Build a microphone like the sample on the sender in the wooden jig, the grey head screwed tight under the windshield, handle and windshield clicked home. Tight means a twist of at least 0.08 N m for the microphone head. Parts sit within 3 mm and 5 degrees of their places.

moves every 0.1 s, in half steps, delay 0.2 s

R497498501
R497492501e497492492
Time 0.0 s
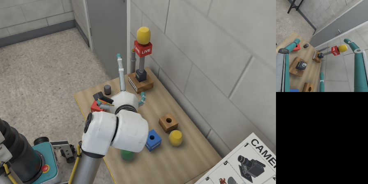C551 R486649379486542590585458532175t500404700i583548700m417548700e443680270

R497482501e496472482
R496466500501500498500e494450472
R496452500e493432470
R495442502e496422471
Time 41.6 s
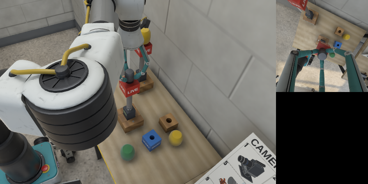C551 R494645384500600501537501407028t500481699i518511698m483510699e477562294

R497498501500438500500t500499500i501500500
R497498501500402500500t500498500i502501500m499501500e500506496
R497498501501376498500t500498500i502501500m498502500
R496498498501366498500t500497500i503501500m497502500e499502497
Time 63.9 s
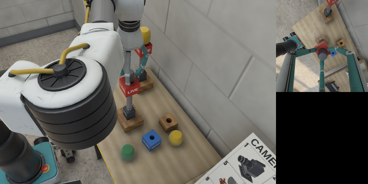C551 R494646384500600500583500444046t500471699i526515699m475515699e476562295

R500460496
R505444480502500496500
R509440455503500495500
R515466416509500487500
R516504383516498477500e438532351
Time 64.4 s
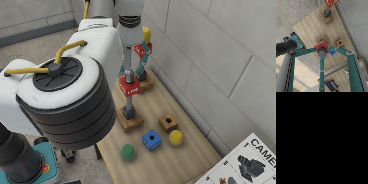C551 R495639382501600501583500444046t500470699i526515699m475515699e475559290

R521542363524498470500e411560319
R525564360530496466500
R539580377534496468500
R558590397536496469500
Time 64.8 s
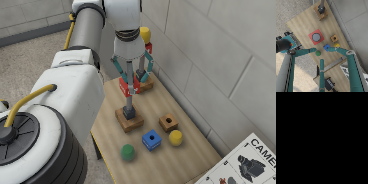C551 R500641363515598512583494445047t500470699i526515699m475515699e461568262

R579598423538496472500
R595602445542496474500
R603606464545494478500
R607608478546492480500
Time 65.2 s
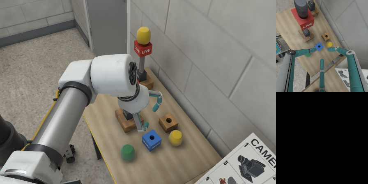C551 R512656347530589534583492445047t500470699i526515699m475515699e443580243

R604602489542494483500
R595598498535496488500e551518541
R581590507524498492500e563520554
R568584516514498494500e565524562
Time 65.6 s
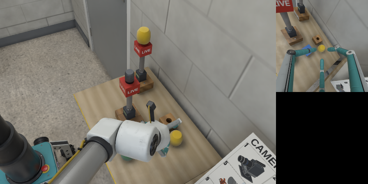C551 R531674344537574557585498447047t500470699i526515699m475515699e445584245

R547574521e556526557
R527558522
R511540519
hold
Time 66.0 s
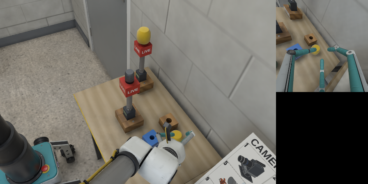C551 R543689346538567564586500449047t500470699i526515699m475515699e455588255

hold
hold
hold
hold
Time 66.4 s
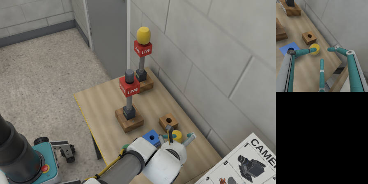C551 R545693348538567564586500449047t500470699i526515699m475515699e457589257

Rt500493501i496498500m504498501
Rt500491501
Rt500491501i496498500m504498500
Rt500491501i496498500m503498500
Rt500491501
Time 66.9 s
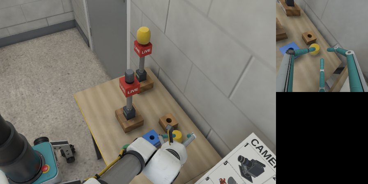C551 R545693348538567564586500449047t500463700i522513699m478513700e457589257

Rt500491500m502499500
Rt500491500
Rt500491500
Rt500491500
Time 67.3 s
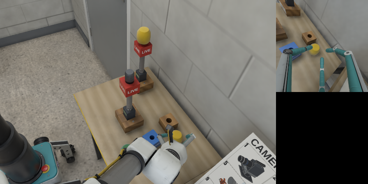C551 R545693348538567564586500449050t500451701i519511699m480511700e457589257

Rt500491500
Rt500491500
Rt500492499
Rt500494499
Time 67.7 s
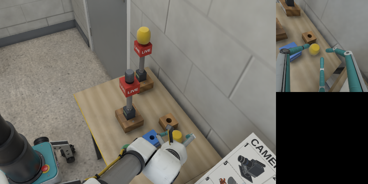C551 R545693348538567564586500449058t500439701i519511699m481511700e457589257

Rt500496499
hold
R493504510
R496520518
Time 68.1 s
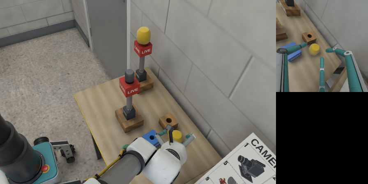C551 R545693348538567564586500449063t500431700i519511699m481511700e457589257

R500538527e516530526
R504554533500502500500e523542538
R505560534e521548539
R504558533e517548538
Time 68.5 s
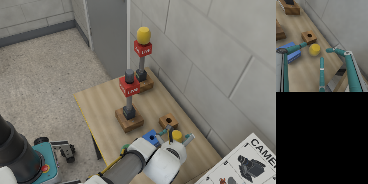C551 R546699351538567564586500449063t500431700i519511699m481511700e460593261

R499550529e514544534
R495536524e508534524
R493522519
hold
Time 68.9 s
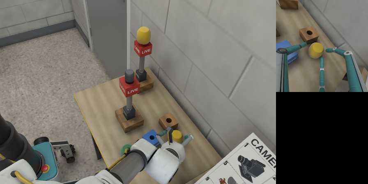C551 R547709356538567564586500448063t500431700i519511699m481511700e462601267

hold
hold
hold
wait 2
Rt500514501
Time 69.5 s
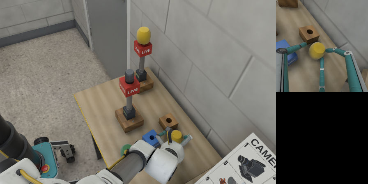C551 R547711356538567563585500448063t500431700i519511699m481511700e462603268

hold
Rt500514500
Rt500511500
Rt500510501
Rt500508501
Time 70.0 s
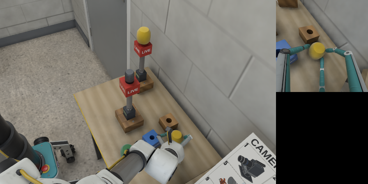C551 R547711356538567563585500448052t500447700i519511699m481511700e462603268

Rt500508501m500498500
Rt500509500i500498500m500496499
Ri500496500m500493499
Ri500494500m501491499
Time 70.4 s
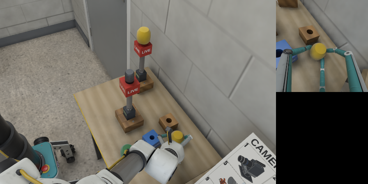C551 R547711357538567563585500448050t500453702i519513700m480513700e462602268

Ri500493499m502489498
Ri499492499m503488498
hold
hold
hold
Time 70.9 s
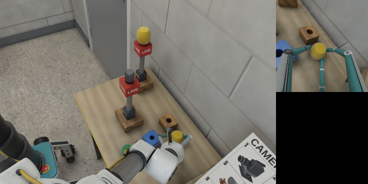C551 R547711356538567563585500448050t500452702i520510700m480511700e462602268

R491480504
R491464504
R491438504
R488420505
R488394505
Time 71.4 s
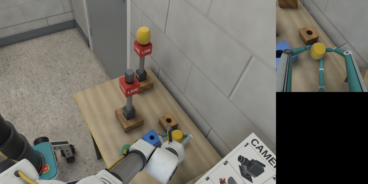C551 R547707356538567563585500448050t500451702i520509700m479509700e461601265

R487374507500500500500
R478358513
R466352519500498500500
R453350523e468448457
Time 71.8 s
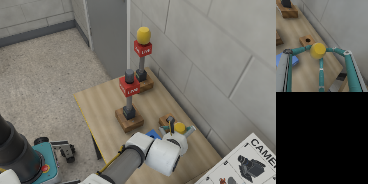C551 R547689357539567563585500448050t500451702i520509700m479509700e456594257

R444354528
R434360534499498502500
R428364538
R419370542
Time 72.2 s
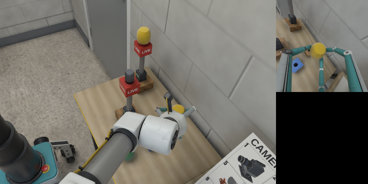C551 R539663360539567563585500448050t500451702i520509700m479509700e450586250

R411376545500496500500
R402384549
R395396553
R392414556
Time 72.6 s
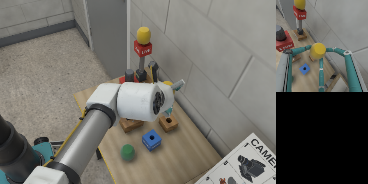C551 R525640368538568563586500449050t500451702i520509700m479509700e446582246

R393436554
R402464549
R420490540e505494503
R446514527e503500504
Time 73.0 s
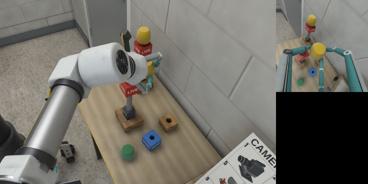C551 R506626377537568563586500450050t500451702i520509700m479509699e447581246

R470524514
R486522506
hold
hold
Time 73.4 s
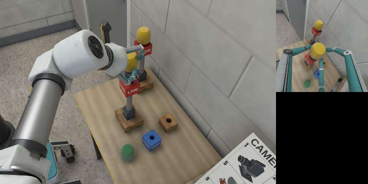C551 R498628381537568563586500450050t500451702i520509700m479509699e448581247

hold
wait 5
R499500502497500501500
R501502503495500502500
R502502505491500504500
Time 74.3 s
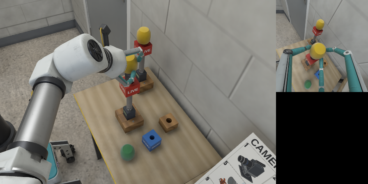C551 R497629381537568564587500450050t500451702i520509700m479509699e448581247

R502502505488500505500
R503502504
R499506502495500502500
R497510501
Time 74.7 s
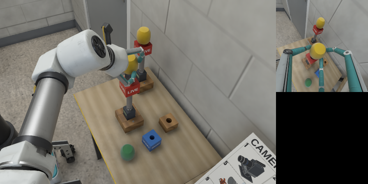C551 R498631381535572560587500450050t500451702i520509700m479509699e451581250

R496512500
R497512501
R497512501
R497510501
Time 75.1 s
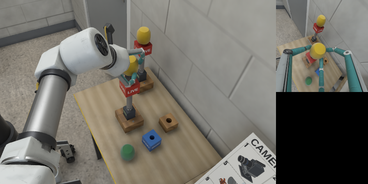C551 R498633381535573559587499450050t500451702i520509700m479509699e451581250

R496510503
R496512503
R496512503
R497512501
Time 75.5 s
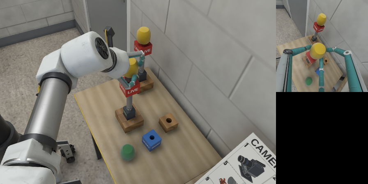C551 R498635381535573559587499450050t500451702i520509700m479509699e452582250

R497512501
R497512501
R497512501
R496510503
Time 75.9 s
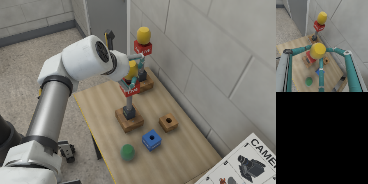C551 R498638381534573559587499450050t500451702i520509700m479509699e451583250

R496510503
R496510503
R497512501
R497512501
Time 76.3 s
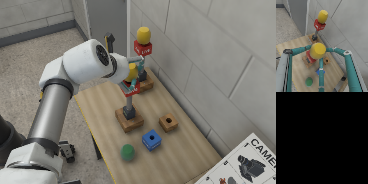C551 R498640381534573559587500450050t500451702i520509700m479509699e452584250

R497512501
R496512503
R496512503
R496512503
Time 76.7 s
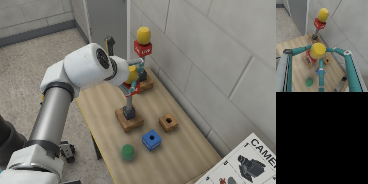C551 R498642381535573559587500450050t500451702i521509700m480509699e451584250

hold
R499498502
Ri496503499m500503501
Ri494505498m500505501
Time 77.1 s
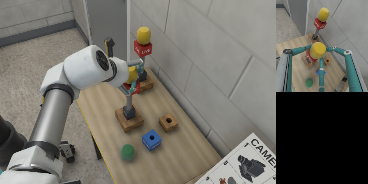C551 R498643381535573559587500450050t500451702i522509700m481509699e451585250

Ri492506497m500506501
Ri491501498m500502501
Ri491495498m501497500
Rt500491499i502502499m492503500
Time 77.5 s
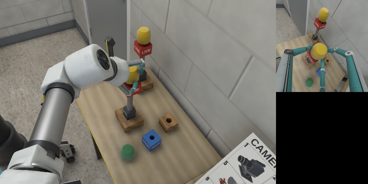C551 R498642381534573559587500450050t500456702i518517699m480516700e452585251

Rt500486500i505503499
R497498501t500486500i505503499m493505500
Rt500486500i509504501m496504500
Rt500486499i509501501m498500499
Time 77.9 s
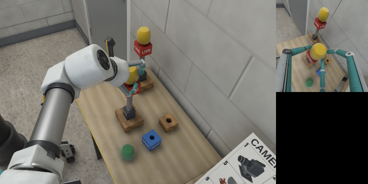C551 R498643381534573559587500450064t500445701i520519698m473518700e452585250

Rt500488498i508499501m498498499
hold
Rt500498499i502498501m499499500
hold
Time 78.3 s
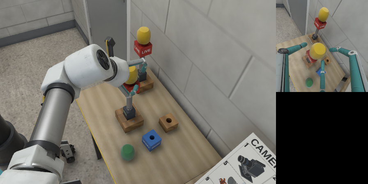C551 R498643381535573559587499450082t500428700i529520699m470519700e452585250

Rt500501500
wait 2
R495478497
R492456494
R488426487
R487416487
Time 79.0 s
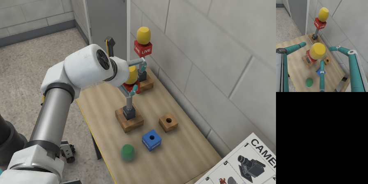C551 R498641381535573559587499450083t500428699i531518700m470518700e451584250

R489428490e484470483
R492452494e488468487
R496470496
R496476500500498500500
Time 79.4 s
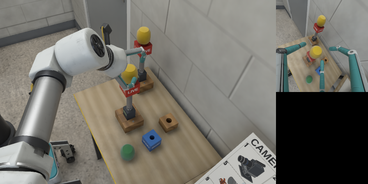C551 R497628379535573559587499450083t500428699i531518700m470518700e449579248

R495478502
R496478500
R496478498
R494478499
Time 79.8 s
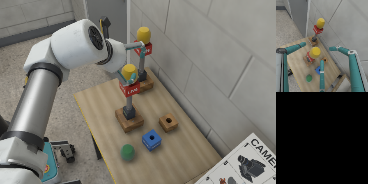C551 R496624378534573559587499451083t500428699i531518700m470518700e448577247

R496476500
R497476496
R497468492
R496460491
